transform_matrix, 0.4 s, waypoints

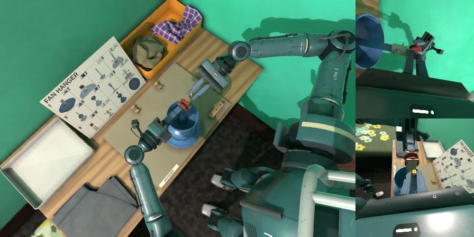R 402 -290 369, 48 73 -49, 88 -34 34, 12. L 429 -212 370, -38 -92 0, 0 0 100, 9. Base. Camera 347 18 1059, 10 -28 -95, -94 -34 0
right matrix: -0.077 0.876 0.475 0.402 0.594 -0.343 0.728 -0.290 0.801 0.338 -0.494 0.369; gripper: 0.012
left matrix: 0.923 -0.005 -0.385 0.429 -0.385 -0.003 -0.923 -0.212 0.003 1.000 -0.004 0.370; gripper: 0.009
base: 0.000 0.000 0.000

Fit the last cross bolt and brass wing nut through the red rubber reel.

right gripper: 0.000
left matrix: 0.923 -0.005 -0.385 0.429 -0.385 -0.003 -0.923 -0.213 0.004 1.000 -0.004 0.371; gripper: 0.000
